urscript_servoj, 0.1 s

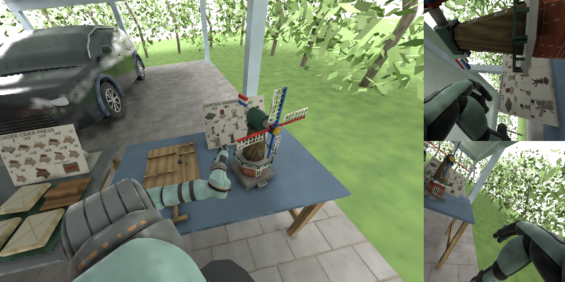R joints -30 58 38 115 128 -65 -16, 330 -438 241, 21 35 -91, 87 35 34, 75, tips 13 -4 105, 18 83 105, 4 83 105. L joints -1 43 -21 124 -20 -98 74, 417 422 185, 28 81 -51, -80 -9 -59, 30, tips 13 -10 91, 13 -69 91, 5 -37 62. Torso joints 251. Base. Head 48 36. Camera 110 64 666, 47 60 -65, 74 -67 -9
servoj([-0.5205, 1.0064, 0.6630, 2.0115, 2.2261, -1.1367, -0.2785]) # right
rq_move(18) # right
set_thumb([0.013, -0.004, 0.105]) # right
set_index([0.018, 0.083, 0.105]) # right
set_middle([0.004, 0.083, 0.105]) # right
servoj([-0.0089, 0.7426, -0.3591, 2.1697, -0.3413, -1.7155, 1.2869]) # left
rq_move(159) # left
set_thumb([0.013, -0.010, 0.091]) # left
set_index([0.013, -0.069, 0.091]) # left
set_middle([0.005, -0.037, 0.062]) # left
set_torso([0.251])
set_base([0.000, 0.000, 0.0000])
set_head([0.8376, 0.6286])

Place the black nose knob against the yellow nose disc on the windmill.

servoj([-0.5201, 1.0061, 0.6611, 2.0111, 2.2242, -1.1361, -0.2790]) # right
rq_move(17) # right
set_index([0.018, 0.082, 0.105]) # right
servoj([-0.0404, 0.8160, -0.2281, 2.0998, -0.1992, -1.5797, 1.3423]) # left
rq_move(158) # left
set_thumb([0.013, -0.010, 0.090]) # left
set_base([0.000, 0.000, 0.0003])
set_head([0.8356, 0.6286])
